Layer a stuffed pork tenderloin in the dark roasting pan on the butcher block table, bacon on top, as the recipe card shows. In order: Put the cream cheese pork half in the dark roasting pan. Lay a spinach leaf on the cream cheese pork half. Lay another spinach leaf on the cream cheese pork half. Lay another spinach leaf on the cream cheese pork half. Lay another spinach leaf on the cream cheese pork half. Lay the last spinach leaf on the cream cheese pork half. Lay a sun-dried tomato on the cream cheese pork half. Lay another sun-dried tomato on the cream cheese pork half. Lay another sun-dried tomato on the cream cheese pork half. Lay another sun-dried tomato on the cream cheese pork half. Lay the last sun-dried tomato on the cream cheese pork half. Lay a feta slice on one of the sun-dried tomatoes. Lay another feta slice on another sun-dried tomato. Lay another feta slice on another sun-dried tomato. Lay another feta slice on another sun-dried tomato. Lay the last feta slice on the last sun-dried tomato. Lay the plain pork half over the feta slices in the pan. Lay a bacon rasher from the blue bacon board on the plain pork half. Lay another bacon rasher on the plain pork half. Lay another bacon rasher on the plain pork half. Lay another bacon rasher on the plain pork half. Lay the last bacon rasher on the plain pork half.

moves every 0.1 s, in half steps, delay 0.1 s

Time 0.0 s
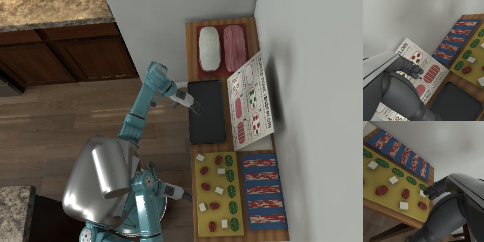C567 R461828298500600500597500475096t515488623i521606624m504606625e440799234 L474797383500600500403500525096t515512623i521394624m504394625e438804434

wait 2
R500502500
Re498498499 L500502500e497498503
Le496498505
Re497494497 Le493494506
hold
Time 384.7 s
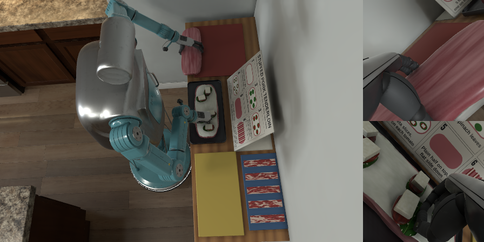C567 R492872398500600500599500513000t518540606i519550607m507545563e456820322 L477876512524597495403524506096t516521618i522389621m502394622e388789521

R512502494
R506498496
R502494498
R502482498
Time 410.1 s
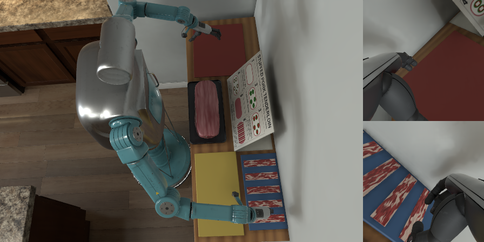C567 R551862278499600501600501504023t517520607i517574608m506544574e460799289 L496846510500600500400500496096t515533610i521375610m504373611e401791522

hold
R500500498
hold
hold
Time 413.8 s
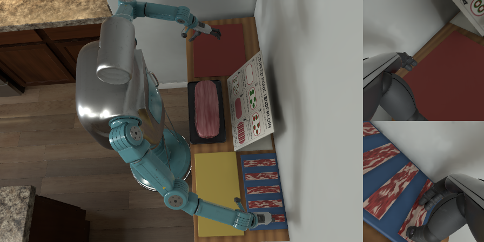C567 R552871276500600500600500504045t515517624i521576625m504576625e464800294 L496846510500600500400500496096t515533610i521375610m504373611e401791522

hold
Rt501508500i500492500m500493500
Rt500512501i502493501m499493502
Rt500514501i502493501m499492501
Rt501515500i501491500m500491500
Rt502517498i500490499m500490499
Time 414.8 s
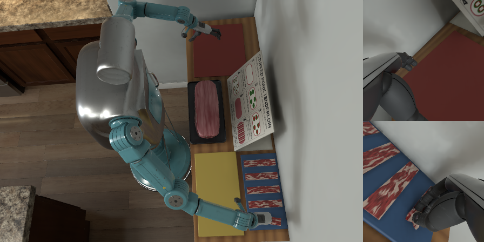C567 R552872276500600500600500504000t517542623i522557624m505555624e464800294 L496846510500600500400500496096t515533610i521375610m504373611e401791522

hold
hold
hold
R496494500
R496478500
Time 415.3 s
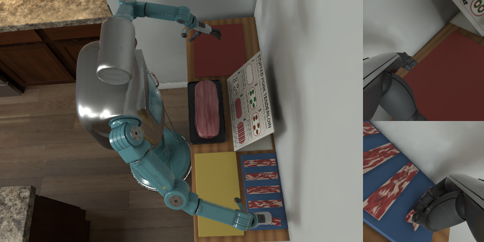C567 R552871276500600500600500504000t517540624i522555624m505551623e464800293 L496846510500600500400500496096t515533610i521375610m504373611e401791522

R494456500
R488440498
R472426498
R456416497
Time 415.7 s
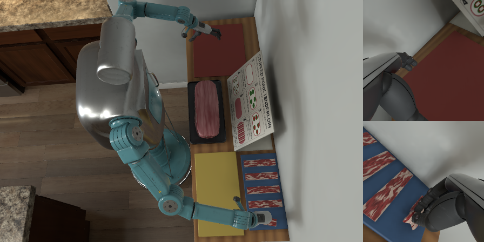C567 R549859276500600500600500504000t517540624i522554624m505550622e456798285 L496846510500600500400500496096t515533610i521375610m504373611e401791522

R444414497
R440416499
R446428499
R456444499
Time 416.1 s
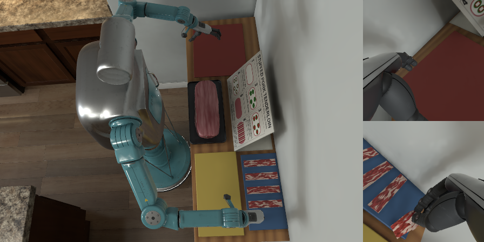C567 R537842275500600499600500504000t517540624i522554624m505550622e442790273 L496846510500600500400500496096t515533610i521375610m504373611e401791522

R476468500
R492488500
hold
hold
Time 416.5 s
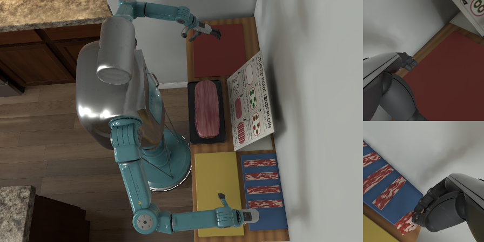C567 R534838275500600500600500504000t517540624i522554624m505550622e439786270 L496846510500600500400500496096t515533610i521375610m504373611e401791522

hold
hold
hold
hold
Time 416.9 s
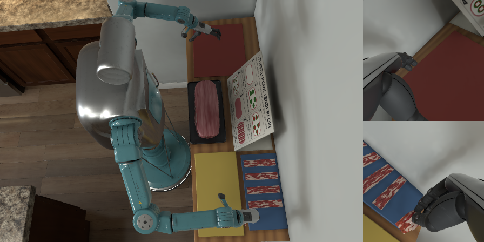C567 R534838275500600500600500504000t517540624i522554624m505550622e439786270 L496846510500600500400500496096t515533610i521375610m504373611e401791522

hold
hold
hold
hold
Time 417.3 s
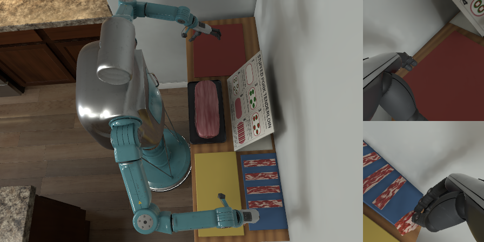C567 R534838275500600500600500504000t517540624i522554624m505550622e439786271 L496846510500600500400500496096t515533610i521375610m504373611e401791522

hold
hold
hold
hold
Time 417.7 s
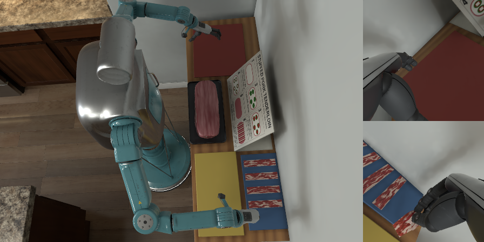C567 R534838275500600500600500504000t517540624i522554624m505550622e439786271 L496846510500600500400500496096t515533610i521375610m504373611e401791522

hold
hold
hold
hold
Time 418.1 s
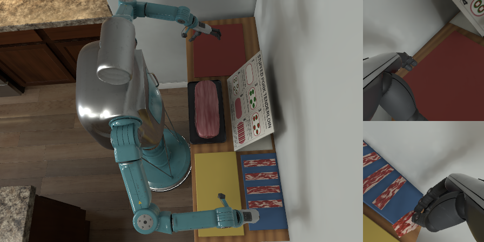C567 R534838275500600500600500504000t517540624i522554624m505550622e439786271 L496846510500600500400500496096t515533610i521375610m504373611e401791522

hold
hold
hold
hold
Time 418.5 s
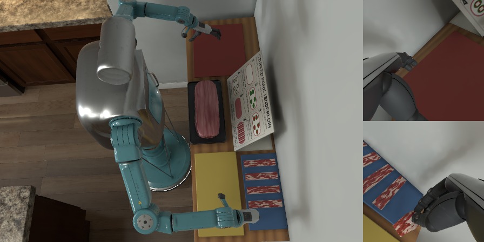C567 R534838275500600500600500504000t517540624i522554624m505550622e439786271 L496846510500600500400500496096t515533610i521375610m504373611e401791522

hold
hold
hold
hold
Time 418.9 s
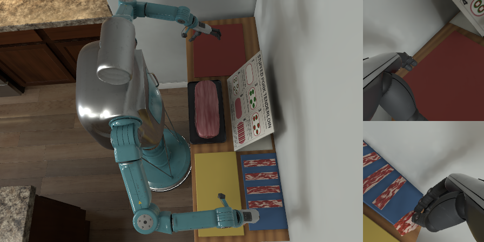C567 R534838275500600500600500504000t517540624i522554624m505550622e439786271 L496846510500600500400500496096t515533610i521375610m504373611e401791522

hold
R496498528
R491494556
R487492580
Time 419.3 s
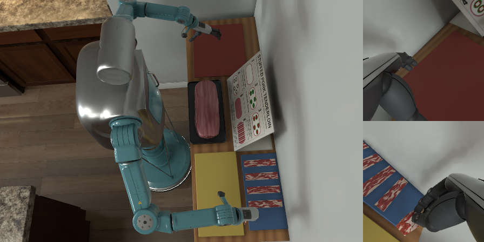C567 R533837281500600500600500504000t517540624i522554624m505550622e438787271 L496846510500600500400500496096t515533610i521375610m504373611e401791522

R487492592
R484492602
R484490608
R484490610
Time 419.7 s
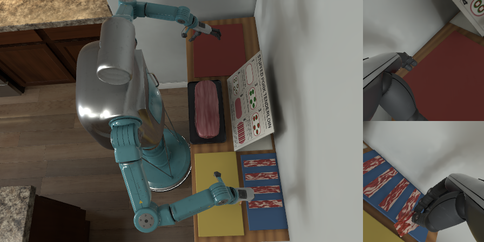C567 R531836299500600500600500504000t517540624i522554624m505550622e438790272 L496846510500600500400500496096t515533610i521375610m504373611e401791522

R484490610
R484490610
R484488612
R484488612
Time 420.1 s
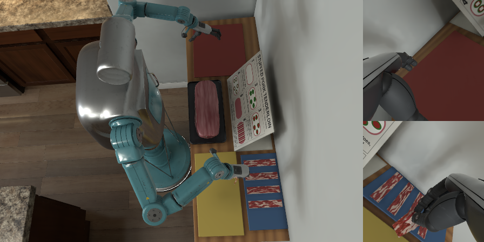C567 R527833325500600500600500504000t517540624i522554624m505550622e445800281 L496846510500600501400500496096t515533610i521375610m504373611e401791522

R484490612
R484492612502502500500
R484492612
R484496612500500500500
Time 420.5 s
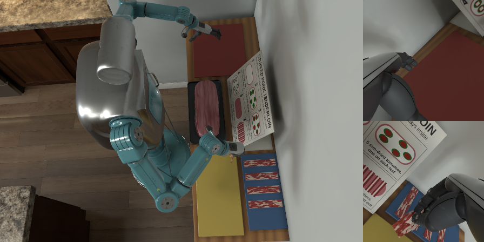C567 R524832346500600500600500503000t517540624i522554624m505550622e452807292 L496846510500600501400500496096t515533610i521375610m504373611e401791522

R486498612
R488498612
R488498612
R488500612
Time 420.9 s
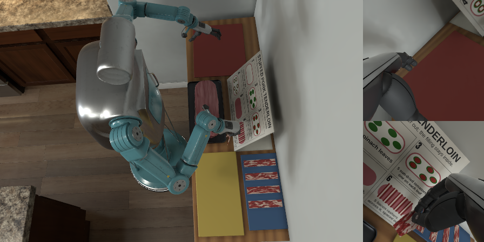C567 R521831373500600500600500503000t517540624i522554624m505550622e463815315 L496846510500600501400500496096t515533610i521375610m504373611e401791522

R490502612
R490502612e525498590
R490502612e521492590
R490502610e515490592
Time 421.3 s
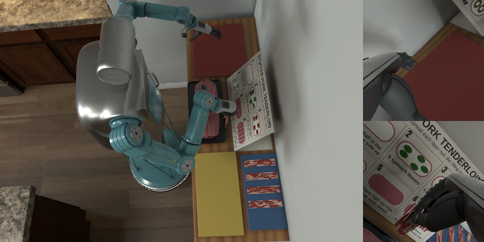C567 R519831394500600500600500503000t517540624i521554624m505550622e467815331 L496846510500600501400500496096t515533610i521375610m504373611e401791522

R488502610e509488592
R488502612e515476586
R490502612e529456576
R492500604e537444567
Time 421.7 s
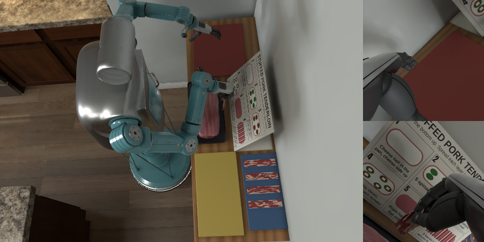C567 R517832421500600500600500503000t517540624i521554624m505550622e472809354 L496846510500600501400500496096t515533610i521375610m504373611e401791522

R493500594e533440561
R493502582e525444554
R495502568e519450548
R497502550e513460536
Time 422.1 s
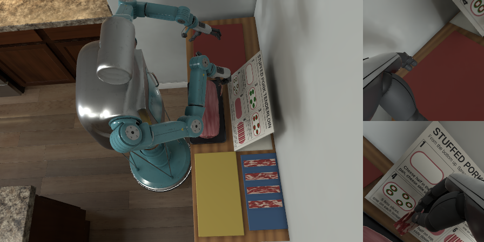C567 R515832439500600499600500503000t517540624i521554624m505550622e478797367 L496846510500600500400500496096t515533610i521375610m504373611e401791522

R497502534e510468526
R492512518e506482510
R484526506e506494498
R472538500e506500492
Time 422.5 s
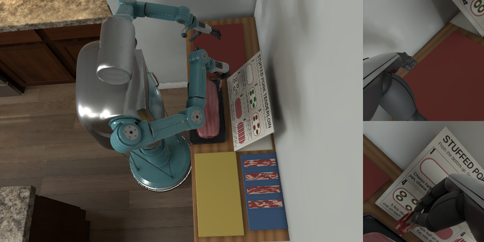C567 R514835444500600500600500503000t517540624i521554624m505550622e479792370 L496846510500600500400500496096t515533610i521375610m504373611e401791522

R460546497
R450550499
R446554499
R444550497
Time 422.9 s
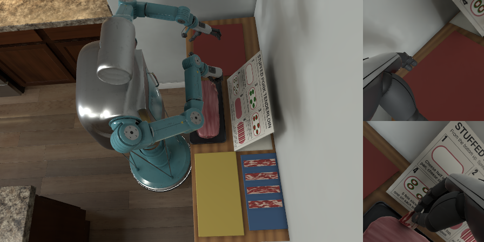C567 R505844443500600500600500503000t517540624i521554624m505550622e478796369 L496846510500600500400500496096t515533610i521375610m504373611e401791522

R440546497
R440540495
R440532497
R450524497
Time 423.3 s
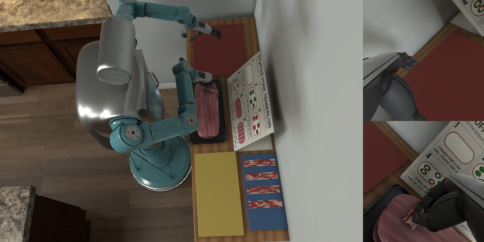C567 R491854443501600500600499503000t517540624i521554624m505550622e471804368 L496846510500600500400500496096t515533610i521375610m504373611e401791522

R462516499
R480508500
hold
R498500500
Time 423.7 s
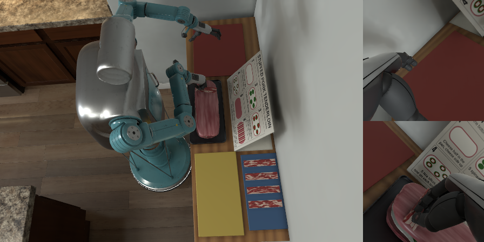C567 R486856442500600500600500503000t517540624i521554624m505550622e469806368 L496846510500600500400500496096t515533610i521375610m504373611e401791522

hold
Rt497494500i500505501m499509503
Rt497487500i499512501m499517503
Rt497479500i499520501
Rt499482500i500518500m500517500
R502498502t500488500i500512500m500513500
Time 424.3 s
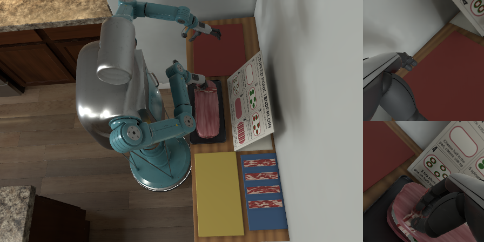C567 R486856442500600500600500503028t514525624i521569625m504566625e469806368 L496846510500600500400500496096t515533610i521375610m504373611e401791522

R514484502i500505500
R526470496m500503500e522482496
R538464473
R543468447
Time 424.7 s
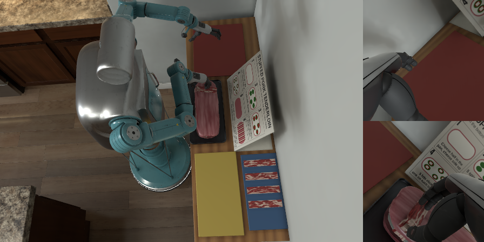C567 R489852442500600500600500503046t515516624i521577625m504577625e473803366 L496846510500600500400500496096t515533610i521375610m504373611e401791522

R539482419
R534494401e532504402
R530500392e526500394
R528502394e518498394
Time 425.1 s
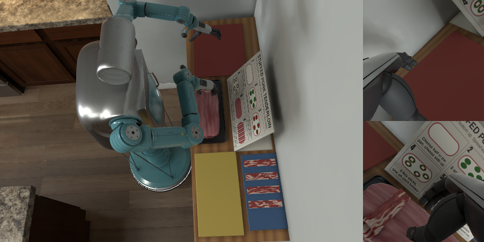C567 R497848424500600501600500503046t515516624i521577625m504577625e479804347 L496846510500600500400500496096t515533610i521375610m504373611e401791522

R528502394e510494396
R530502394e506488396
R530500394
R530500394
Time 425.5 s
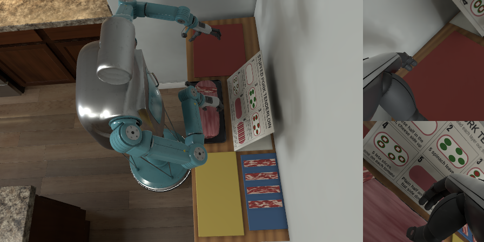C567 R503849401500600500600500503046t515516624i521577625m504577625e480802324 L496846510500600500400500496096t515533610i521375610m504373611e401791522

R530498394
R530500394e482464400
R530500392
R532500392
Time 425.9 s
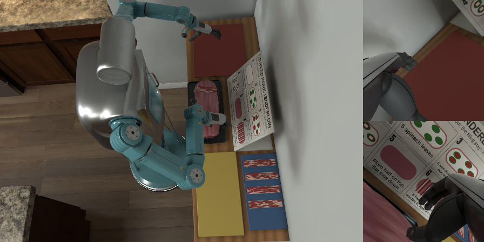C567 R510849379500600500600500503046t515516624i521577625m504577625e476795302 L496846510500600500400500496096t515533610i521375610m504373611e401791522

R534502393
R536506395
R540510397e463452433
R544514397
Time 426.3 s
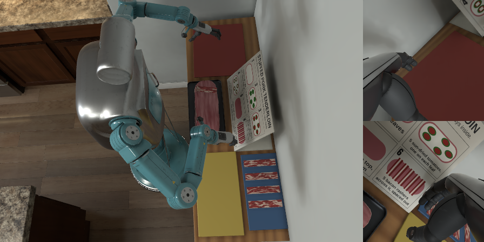C567 R517849356500600500600500503046t515516624i521577625m504577625e467786285 L496846510500600500400500496096t515533610i521375610m504373611e401791522

R550516401
R552518403
R553520405
R555522407
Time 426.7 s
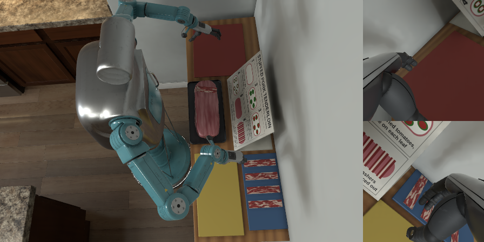C567 R527853335500600500600500503046t515516624i521577625m504577625e461779277 L496846510500600500400500496096t515533610i521375610m504373611e401791522

R555522407
R555520405
R553520407e508488500
R553522409
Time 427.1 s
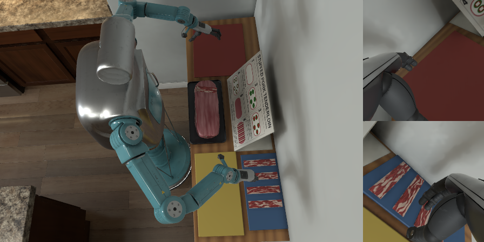C567 R539858315500600500600500503046t515516624i521577625m504577625e461777276 L496846510500600500400500496096t515533610i521375610m504373611e401791522

R551520413
R545520421500498500500
R535516437
R525512454
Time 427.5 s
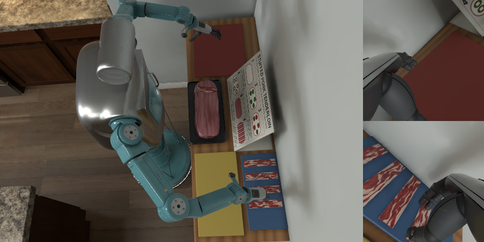C567 R549862297500600501600500504046t515516624i521577625m504577625e465777279 L496846510500600500400500496096t515533610i521375610m504373611e401791522

R514506474498500498500
hold
hold
hold
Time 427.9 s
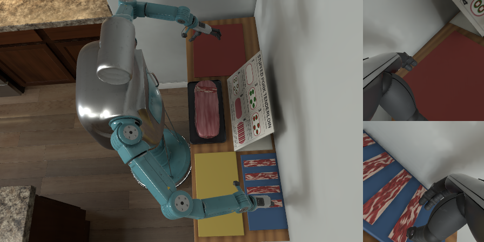C567 R552863292501600500600499504046t515516624i521577625m504577625e466778280 L496846510500600500400500496096t515533610i521375610m504373611e401791522

R498514500
R498530500
R498536502
R500534502
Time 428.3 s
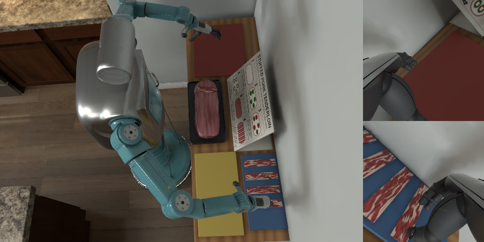C567 R551866292500600500600500504046t515516624i521577625m504577625e467780281 L496846510500600500400500496096t515533610i521375610m504373611e401791522

R500528500
R500520500
hold
R498508500t501501500
